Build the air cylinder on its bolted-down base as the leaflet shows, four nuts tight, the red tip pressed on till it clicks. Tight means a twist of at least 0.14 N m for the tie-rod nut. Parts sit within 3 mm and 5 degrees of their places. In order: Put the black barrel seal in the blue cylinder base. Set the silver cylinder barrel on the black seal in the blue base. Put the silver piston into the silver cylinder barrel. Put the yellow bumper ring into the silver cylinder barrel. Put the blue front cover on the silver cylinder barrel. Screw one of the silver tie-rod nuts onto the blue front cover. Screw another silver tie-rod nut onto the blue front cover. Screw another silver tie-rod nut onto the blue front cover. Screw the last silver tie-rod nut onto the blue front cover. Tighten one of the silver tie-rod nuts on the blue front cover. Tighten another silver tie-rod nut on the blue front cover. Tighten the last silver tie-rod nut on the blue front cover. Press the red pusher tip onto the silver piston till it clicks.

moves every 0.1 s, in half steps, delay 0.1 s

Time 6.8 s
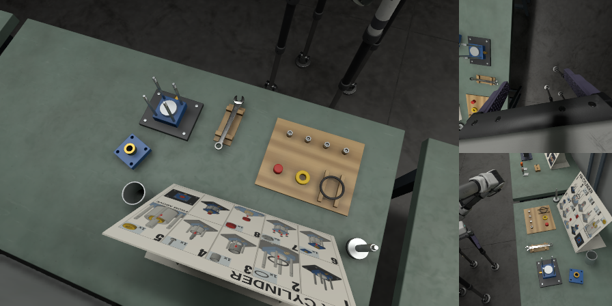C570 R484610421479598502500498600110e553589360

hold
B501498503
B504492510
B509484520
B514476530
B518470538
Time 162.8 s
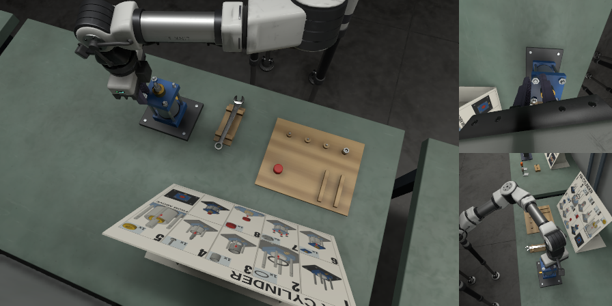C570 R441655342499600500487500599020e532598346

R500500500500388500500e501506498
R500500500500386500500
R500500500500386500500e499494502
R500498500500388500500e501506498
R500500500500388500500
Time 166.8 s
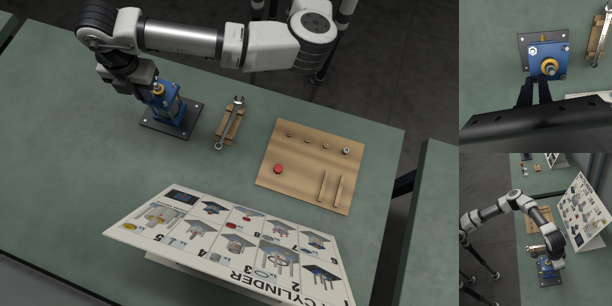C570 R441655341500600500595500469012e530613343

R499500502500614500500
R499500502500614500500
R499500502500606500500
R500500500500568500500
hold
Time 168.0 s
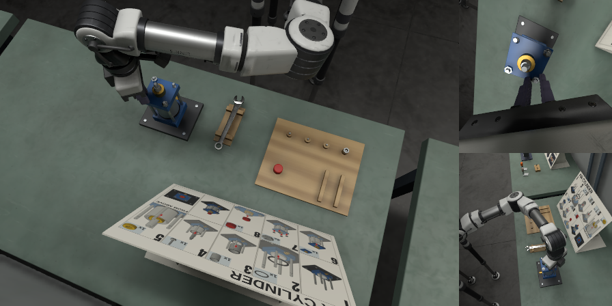C570 R441655341500600500525500403026e530616342

R500500500500454500500
R500500500500414500500e509466505
R500500500500392500500
R500498500500388500500e509464506
R500500500502388501500
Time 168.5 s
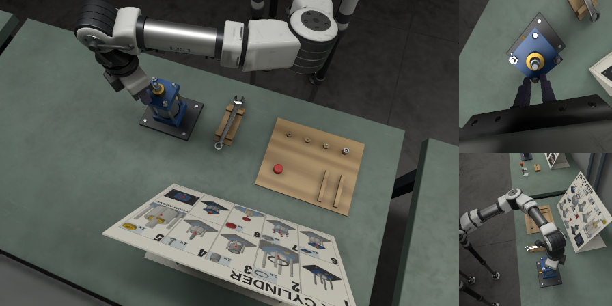C570 R441655342500600500575500434020e531609343

R500500500502388501500
R500500500500388500500
R500500500500386500500
R500500500500386500500
R500500500500388500500e499492502
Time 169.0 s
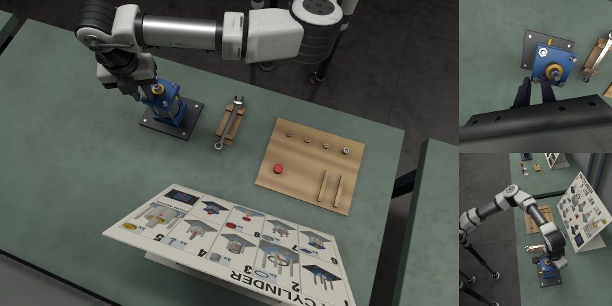C570 R441655341499600500596500529020e531604345

R500498500500388500500
R500500500502388501500
R500500500500386500500
R500500500500386500500
R500500500500388500500
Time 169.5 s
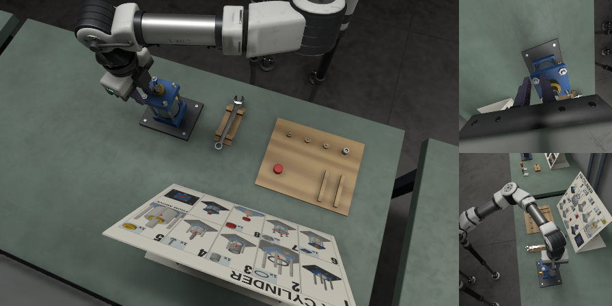C570 R441656341500600500537500593020e532601345

R500500500500388500500
R500500500500388500500e501492502
R500500500500386500500e502500501
R500500500500386500500e501514496
R500500500500388500500
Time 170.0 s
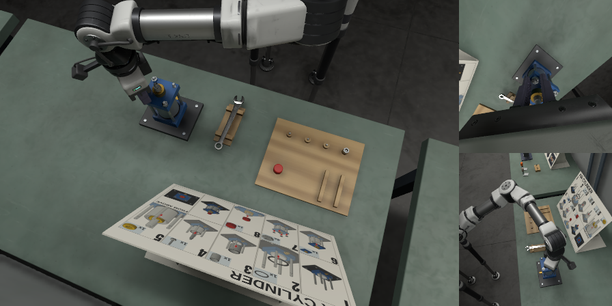C570 R441655341500600500433500574020e532598347

R500500500500388500500e502496501
R500500500500388500500e501504498
R500500500500386500500
R500502500500386500500e499496502
R500498500500388500500e501506498
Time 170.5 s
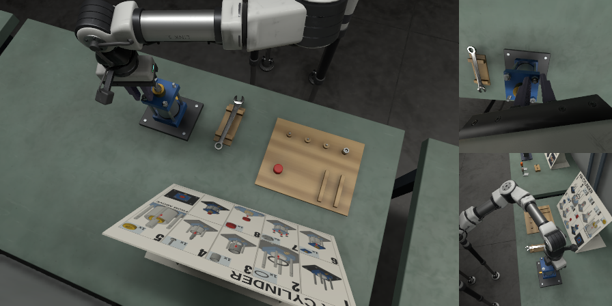C570 R441655341500600500401500483020e532598347

R500500500500396500500
R501500498500432500500
R500500500500472500480
hold
R500500500
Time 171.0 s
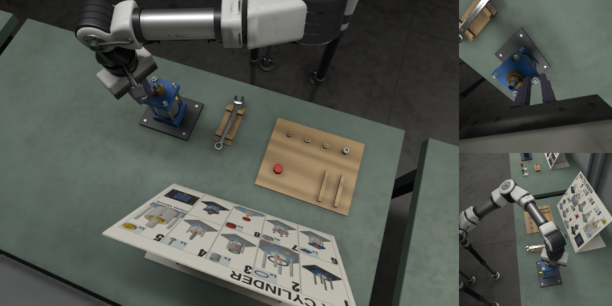C570 R441655341500600500429500430020e532597347

hold
hold
hold
R500500500500508500500
R500500500500544500500
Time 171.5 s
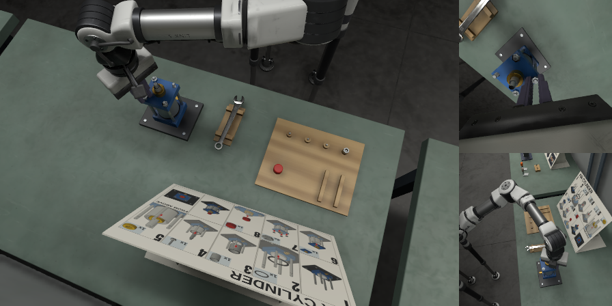C570 R441655342500600500429500430012e532597347

R500500500500586500500
R498500499500608500500
R498500499500612500500
R498500499500612500500
R498500499499614502500
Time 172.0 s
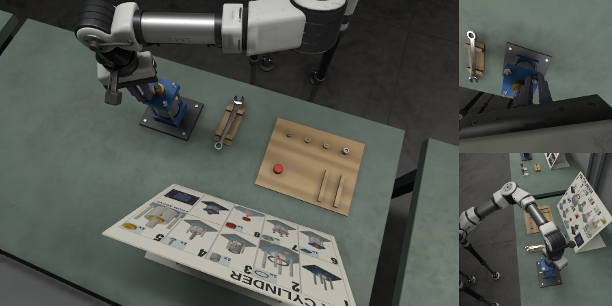C570 R441656342500600500400500503012e531603345

R498500499499614502500
R498500499499612502500e496526493
R498500499500612500500
R498500499499614502500
R498500499499614502500
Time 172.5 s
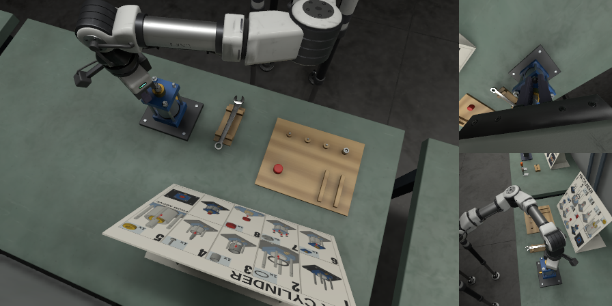C570 R441656342500600500449500586012e531608344

R498500499500612500500
R498500499500612500500
R498500499500612500500
R498500499499614502500
R498500501499614502500
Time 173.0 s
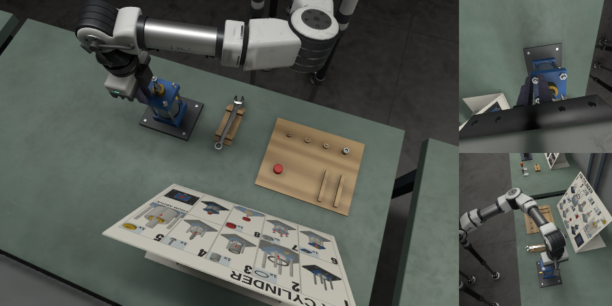C570 R441656341500600500536500593012e531611343

R498500501500614500500
R498500501500612500500e498492501
R498500501500612500500
R498500501500612500500
R498500501500614500500
